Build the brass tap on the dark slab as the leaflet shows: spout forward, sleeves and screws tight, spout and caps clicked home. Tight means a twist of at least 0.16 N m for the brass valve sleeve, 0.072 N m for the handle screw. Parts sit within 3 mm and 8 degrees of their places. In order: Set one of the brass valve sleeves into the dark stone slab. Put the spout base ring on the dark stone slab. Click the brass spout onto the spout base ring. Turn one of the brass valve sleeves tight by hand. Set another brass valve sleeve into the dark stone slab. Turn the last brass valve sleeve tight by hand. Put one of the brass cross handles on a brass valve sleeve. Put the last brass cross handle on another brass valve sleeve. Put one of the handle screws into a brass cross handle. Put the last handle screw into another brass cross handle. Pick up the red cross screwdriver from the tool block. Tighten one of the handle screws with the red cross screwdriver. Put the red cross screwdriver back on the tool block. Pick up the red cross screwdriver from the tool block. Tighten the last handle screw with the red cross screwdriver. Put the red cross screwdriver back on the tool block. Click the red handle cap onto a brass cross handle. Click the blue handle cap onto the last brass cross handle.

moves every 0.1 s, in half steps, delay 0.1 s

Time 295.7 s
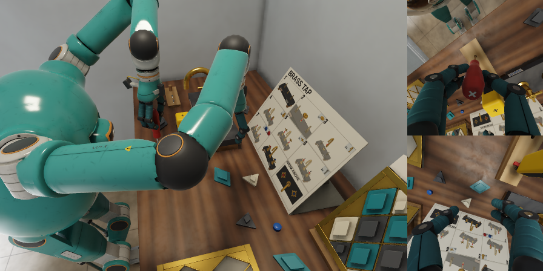C540 R515616391500600500444500583059t500461646i512537646m488537646e487574324 L460618407498600498540503592017t500518645i512482646m488484646e447546480

L499512498
hold
hold
L500500500
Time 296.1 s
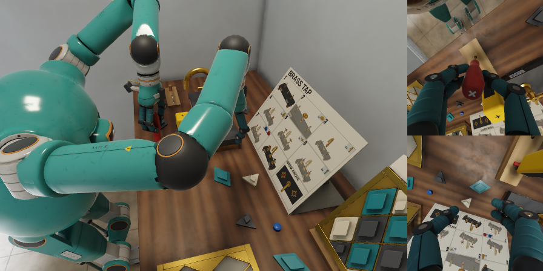C540 R515616391500600500444500583059t500461646i512537646m488537646e487574324 L460620407498600498540503592017t500518645i512482646m488484646e448547480

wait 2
L500506500
L500512500
L499520498
L499524498
L499526498
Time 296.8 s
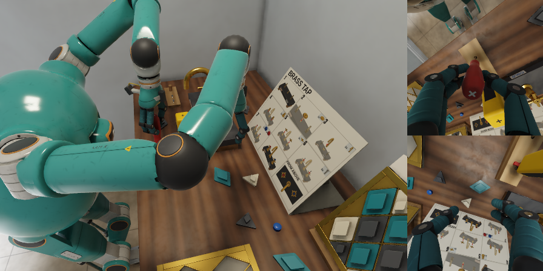C540 R515616391500600500444500583059t500461646i512537646m488537646e487574324 L459624406498600498540503592017t500518645i512482646m488484646e449549479

L500528500
L500530500e506506494
L500530500
L500522500
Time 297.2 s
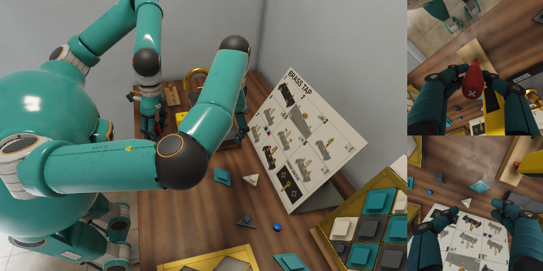C540 R515616391500600500444500583059t500461646i512537646m488537646e487574324 L460630406498600498540503592017t500518645i512482646m488484646e451550478

L501514502
Lt500481492i500520491m500513495
Lt500483493i500518492m500511496
hold
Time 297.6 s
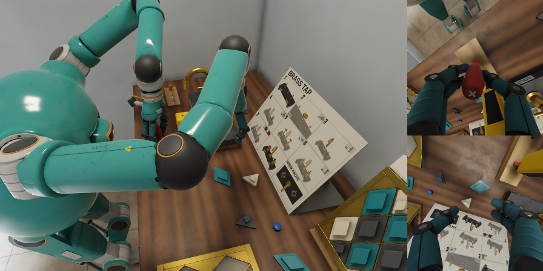C540 R515616391500600500444500583059t500461646i512537646m488537646e487574324 L460633407498600498540503592018t500518645i512482646m488484646e451551478

hold
L500500500t500491497i500510497m500506498
Lt500499500i500501500m500501500
Lt500501500i500499500m500499500
Lt500502500i500497500m500497500
Lt500503500i500496500m500496500
Lt500508500i500492500m500491500
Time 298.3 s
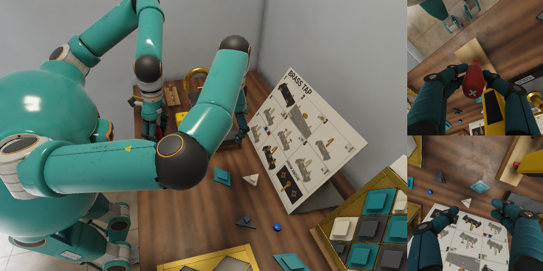C540 R515616391500600500444500583059t500461646i512537646m488537646e487574324 L460633407498600498540503592023t500521646i512479647m488482646e451551478

Lt500515500i500486500m500484501
hold
Lm500491500
hold
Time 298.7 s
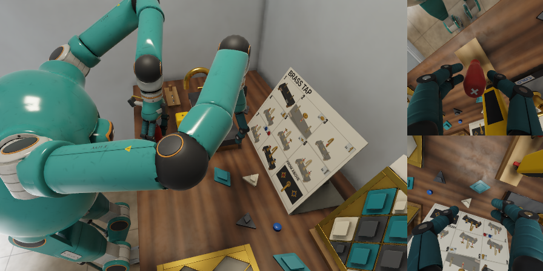C540 R515616391500600500444500583059t500461646i512537646m488537646e487574324 L460633407498600498540503592050t500534646i512467647m488468647e451551478

hold
Lm500499500
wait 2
L499484498
L497466499
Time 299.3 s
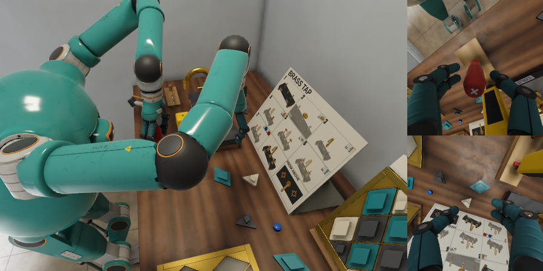C540 R515616391500600500444500583059t500461646i512537646m488537646e487574324 L460632407498600498540503592054t500536646i512465647m488465647e451551478

L499448498
L498438501502500499500
L499430510503502498500
L497434523502502496500t500499500i500501500m500501500
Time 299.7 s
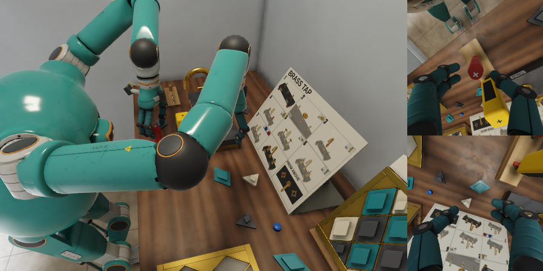C540 R515616391500600500444500583059t500461646i512537646m488537646e487574324 L459618407499600499541501591054t500536646i512465647m488465647e446545480

L492462542502504496500t500495499i500503499m500503499
L488490558502504499500t500496500i500504500m500503500
L485504576t500495499m500504499
L483508589501502502500t500489498i500509499m500509499
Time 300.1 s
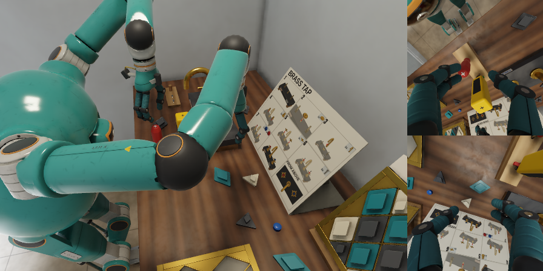C540 R515616391500600500444500583059t500461646i512537646m488537646e487574324 L457614420500600500542500591047t500532645i512468647m488468646e439545492

L483512594500504500500t500499500i500501500m500501500
L483514594500504500500t500493499i500506499m500505500e440522579
L486516590t500501501i500502500m500501501
L490520585503502501500t500496500i500503500m500503500
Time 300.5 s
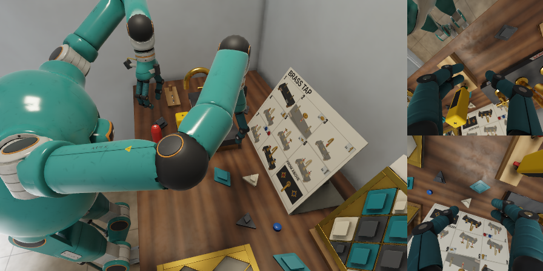C540 R514616391500600500444500583059t500461646i512537646m488537646e487575324 L453617440500600499545501589035t500525644i512473646m488473646e427550510

L491524584503504501500t500489497i500509498m500509498
L491528584t500497501i500504501m500504501
L492534581500504500500t500501501i500500501m500500501
L494538580t500497500i500503500m500503500
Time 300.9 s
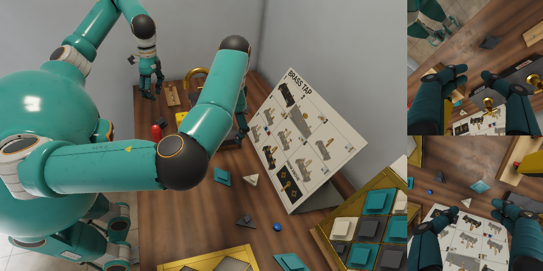C540 R514616391500600500444500583059t500461646i512537646m488537646e487575324 L452623458500600499547500588026t500521645i512478646m488478646e413559522

L498540575t500500501i500501500m500501500e440528533
L499542570502504499500t500494499i500505499m500505499
L502542571t500500501i500502501m500502501
L503540575500504500500t500497500i500502500m500502500
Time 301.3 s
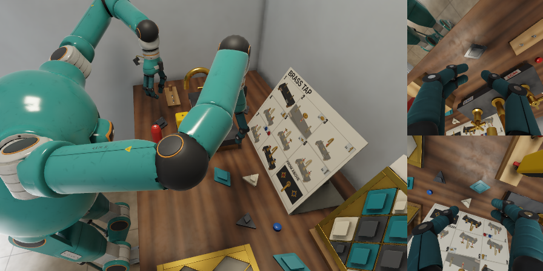C540 R515616391500600500444500583059t500461646i512537646m488537646e487575324 L451632474500600500549500587020t500518645i512481646m488481646e400565529

L508540577t500492497i500506498m500506498
L515540572502502499500t500499500i500501500m500501500
L521540571503502501500t500497499i500503499m500503499
L525540574500504500500t500503502i500498501m500498501
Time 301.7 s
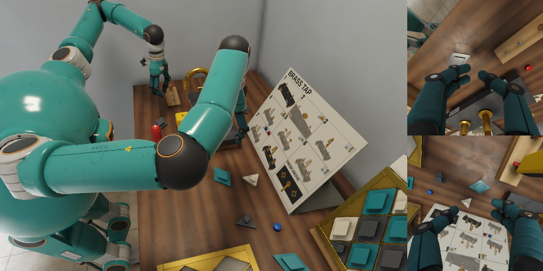C540 R514616391500600500444500583059t500461646i512537646m488537646e487575324 L454641491500600500551500586014t500515644i512483646m488483646e393570532

L529542573500504500500t500499500i500501500m500501500
L529544569t500503501i500500501m500500501
L524546556502502499500t500499500i500501500m500501500
L516546544t500502501i500500501m500500501
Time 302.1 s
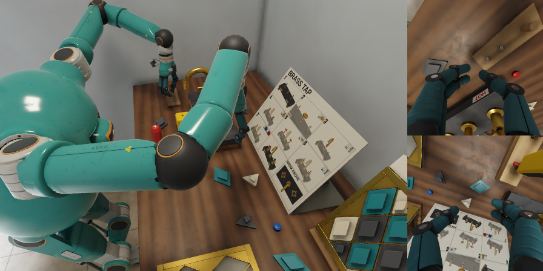C540 R515616391500600500444500583059t500461646i512537646m488537646e487575324 L460651505500600499553501585015t500516645i512484646m488484646e393573532

L510542529
L506534515e511500498
L503520505
hold
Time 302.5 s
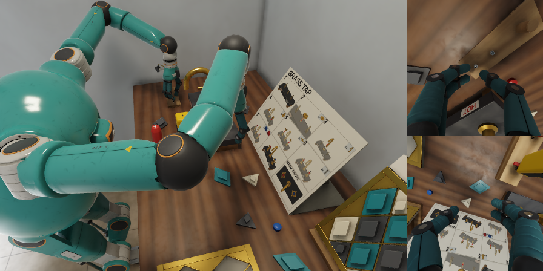C540 R515616391500600500444500583059t500461646i512537646m488537646e487575324 L462658510500600500553500585016t500517645i512484647m488483647e395573532

hold
hold
L500502500
hold
L502506499
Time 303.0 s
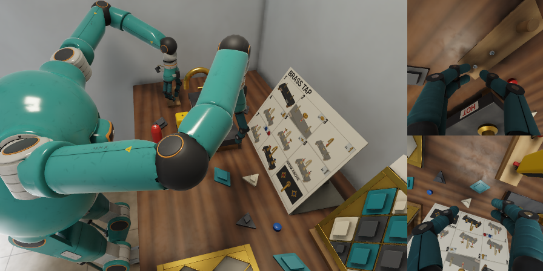C540 R514616391500600500444500583059t500461646i512537646m488537646e487575324 L462658510500600500553500585016t500517645i512484647m488483647e395573532

L501508497
L501510497
L499510498
L500512500
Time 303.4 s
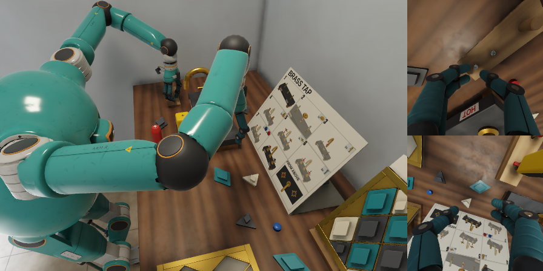C540 R515616391500600500444500583059t500461646i512537646m488537646e487575324 L462660509500600500553500585016t500517645i512484647m488483647e396574532

L499512498
L499512498
L500510500
L500506500
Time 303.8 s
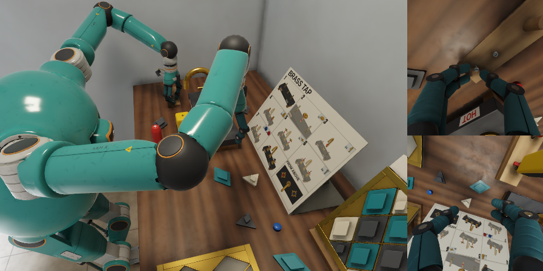C540 R514616391500600500444500583059t500461646i512537646m488537646e487575324 L462663509500600500553500585016t500517645i512484647m488483647e397574532

L500504500
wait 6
L501500502
Lm500501499
hold
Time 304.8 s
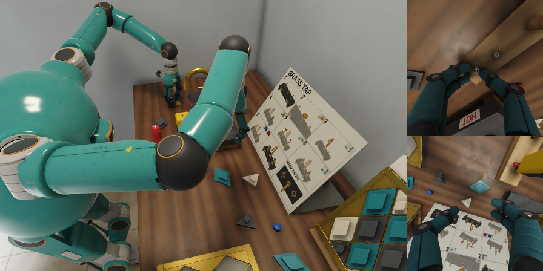C540 R514616391500600500444500583059t500461646i512537646m488537646e487575324 L462663509500600500553500585016t500517645i512484647m488484647e397574532

L498500501
L499500503m500499500
hold
hold
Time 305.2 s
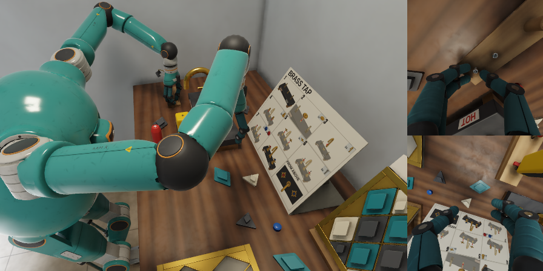C540 R515616391500600500444500583059t500461646i512537646m488537646e487575324 L462663510500600500553500585016t500517645i512484647m488484646e397575532

hold
Lt500495500i500505500m500504501
hold
Lt500495500i500506500m500504500
Lt500495500i500506500m500506500
Lt500495500i500506500m500506500
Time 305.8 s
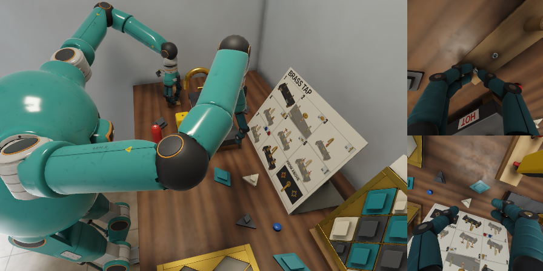C540 R514616391500600500444500583059t500461646i512537646m488537646e487575324 L462663510500600500553500585007t500512645i512489647m488487647e397575532

Lt500495500i500506500
Lt500501499i500501499m500506499
Lt500496498i500504498m500502499
Lt500493497i500507497m500503498
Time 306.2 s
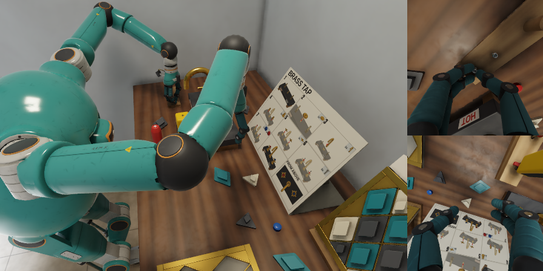C540 R514616391500600500444500583059t500461646i512537646m488537646e487575324 L462663510500600500553500585001t500511646i512490648m488494647e397574532

Lt500491497i500507497m500503498
Li500508497
L500500500
L500498500
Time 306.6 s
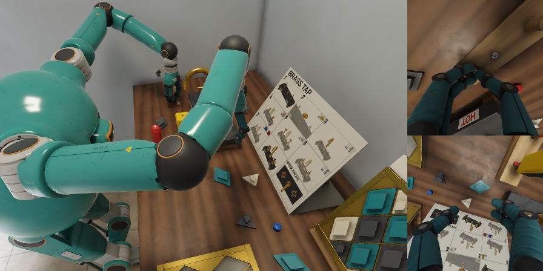C540 R514616391500600500444500583059t500461646i512537646m488537646e487575324 L462663510500600500553500585000t500508645i512490647m488496645e397574532

L500496500
L500494500
L500494500
hold
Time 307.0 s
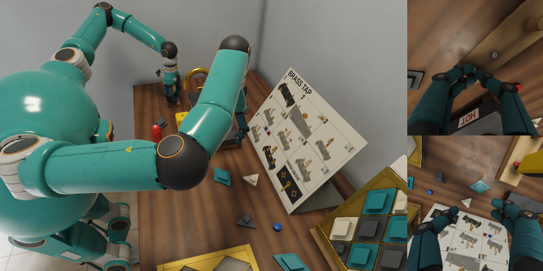C540 R514616391500600500444500583059t500461646i512537646m488537646e487575324 L462662510500600500553500585000t500508645i512490647m488496645e397574532

L500498500i500510496
hold
hold
hold
L500498500
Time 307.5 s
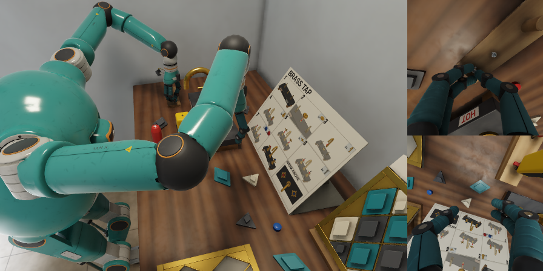C540 R514616391500600500444500583059t500461646i512537646m488537646e487575324 L462662510500600500553500585000t500508645i512490647m488496645e397574532

L500496500
L502494499
L502492499
L500490500
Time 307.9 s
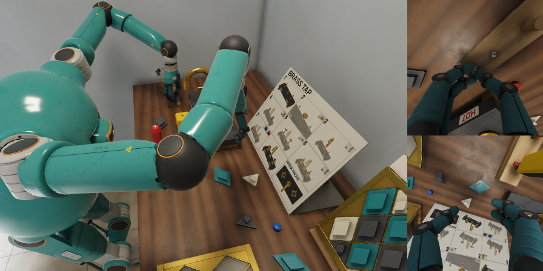C540 R514616391500600500444500583059t500461646i512537646m488537646e487575324 L462661509500600500553500585000t500508645i512490647m488496645e396574532

L500488500
L500488500
L500490500
L498494501
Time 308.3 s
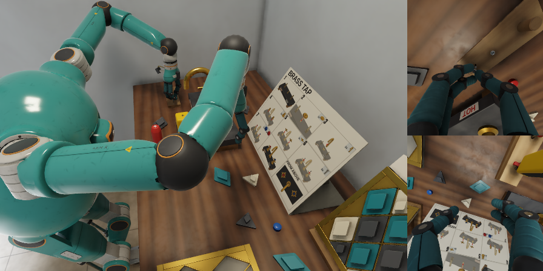C540 R514616391500600500444500583059t500461646i512537646m488537646e487575324 L462659510500600500553500585000t500508645i512490647m488496645e395574532

L498496501
hold
hold
hold
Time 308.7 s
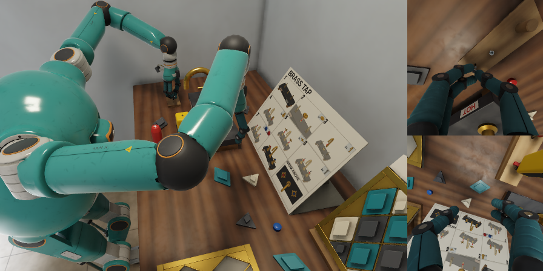C540 R514616391500600500444500583059t500461646i512537646m488537646e487575324 L462658510500600500553500585000t500508645i512490647m488496645e395574532

R501502502500496500500t500499500i500501501m500502501 L497490495
R501504502500492500500t500498500i500503501m500503501 L492480491
R502506503500488500500i500502500m500502500 L488472484
R503508505500486500500t500497500i500503500m500502500 L486466476
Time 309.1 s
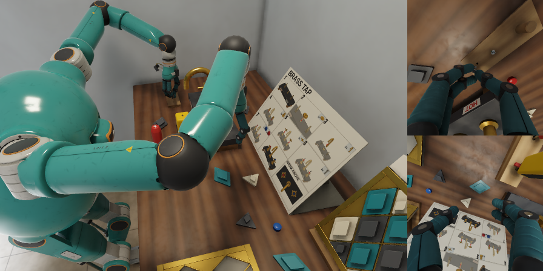C540 R515616392500600500439500579062t500460646i512539647m488539647e487575324 L460654508500600500553500585000t500508645i512490647m488496645e393573532

R503510505500484500500t500498500 L484464470
R502510508500482500500t500497500i500503500m500503500 L482464466t500495498
R502508508500482500500t500498500 L483464459
R504508507500482500500t500497500i500503500m500503500 L484468454
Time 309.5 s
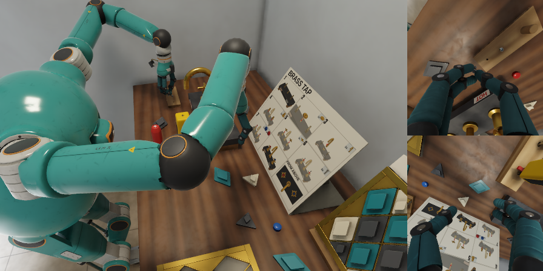C540 R515618393500600500430500571067t500457646i512542647m488541647e488577326 L456646500500600500553500585000t500508645i512490647m488496645e391572532

R502510508500480500500t500498500 L487472450
R501512509500480500500t500497500i500503500m500503500 L487474447
R502510508500482500500t500498500 L492476447
R504508507500482500500t500497500i500503500m500503500 L493478444
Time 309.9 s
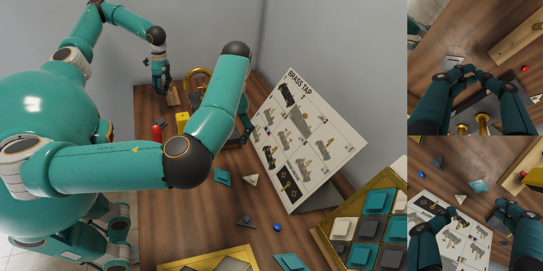C540 R516621395499600500420500560073t500454646i512544647m488544647e488578327 L454640489500600500553500585000t500508645i512490647m488496645e394570532

R503510505500482500500t500498500e499498503 L495478445e532482491
R503510505500482500500t500497500i500503500m500503500 L498478445
R503510505502480499500t500498500 L501478443
R503514505500480500500t500497500i500503500m500503500 L505482446
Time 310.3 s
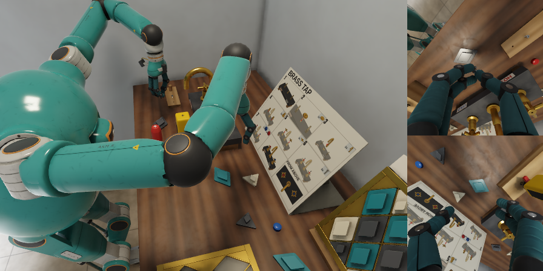C540 R517623396500600500412499548078t500452646i512547647m488547647e489579328 L453635476500600500553500585000t500508645i512490647m488496645e401566529

R504510507500482500500t500498500 L510482446
R502508508500482500500t500498500i500502500m500503500 L512482446
R502508508500480500500 L514482445
R504510507500482500500t500497500i500503500m500503500 L514484445e550478471
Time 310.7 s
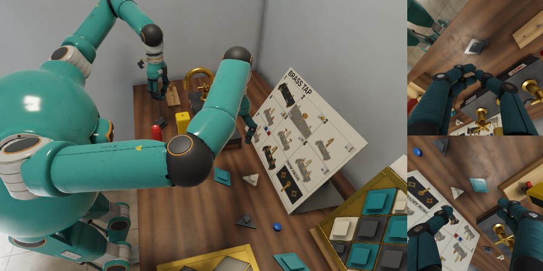C540 R517625398499600500406499534083t500450646i512549647m488550647e489580330 L456631464500600500553500585000t500508645i512490647m488496645e413563525

R504510507502482499500 L517484441
R503510505501482497500t500497500i500503500m500503500 L518484440
R501510506499480498500 L520486439
R502512508500480500500t500497500i500503500m500503500 L522488443
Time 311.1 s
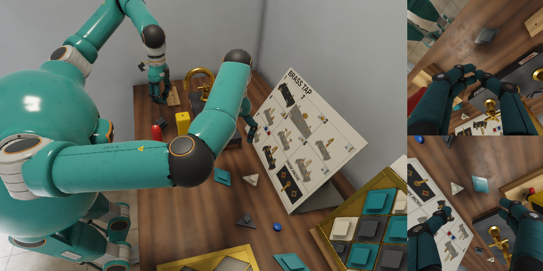C540 R518627399500600500402500521088t500447646i512552647m488552647e490582331 L459628451500600500553500585000t500508645i512490647m488496645e425558516

R504512507500482500500 L521490448
R504510507500482500500t500497500i500503500m500503500 L520492456
R503508505500482500500 L523494463e530488468
R503508505500482500500t500498500i500503500m500503500 L527496470
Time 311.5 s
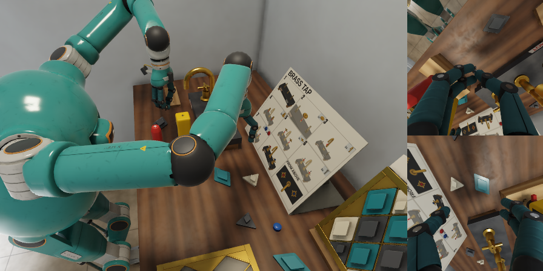C540 R519629400500600500400500507094t500444646i512555647m488555647e490583332 L464626441500600500553500585000t500508645i512490647m488496645e433556508

R504508507500482500500 L536498479
R504510507500480500500t500497500i500503500m500503500 L548500488
R502510508500480500500 L558498496
R501510506500482500500t500497500i500502500m500502500 L562498503
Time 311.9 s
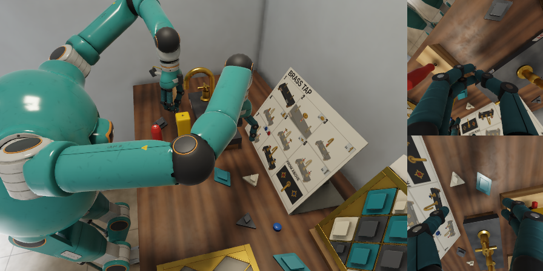C540 R519631402500600500400500492099t500441646i512558647m488558647e490584334 L474626438500600500553500585000t500508645i512490647m488496645e439557503

R503510505500484500500i500502499 L567498507t500495498i500511495
R505508504500484500500m500502499 L569498506
R503506505500488500500 L563498505497502499500
R502504503500492500500i500501500m500501500 L560498504
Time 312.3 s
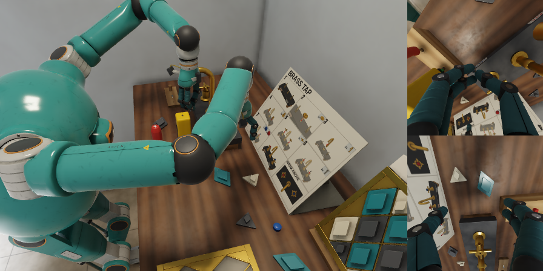C540 R520633403500600500402500480103t500439646i512559646m488560646e490586335 L489625439499600499554501584000t500508645i512491647m488497645e444560499

L558500508497500502500
R500500500500498500500 L558506512493500504500e521514481
L559508514493500504500
L558508515493500504500
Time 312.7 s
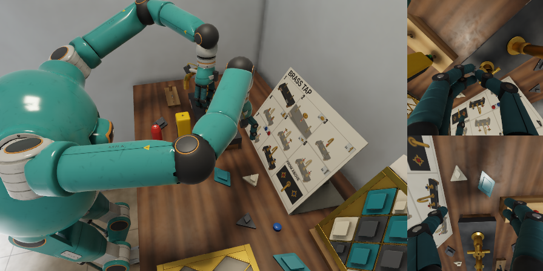C540 R520634403500600500402500478104t500439646i512560647m488560647e490586336 L502626442496600495554506584000t500508645i512491647m488497645e449563495

L551508512494500501500
L543510510496500500500
L531514505
L522518501
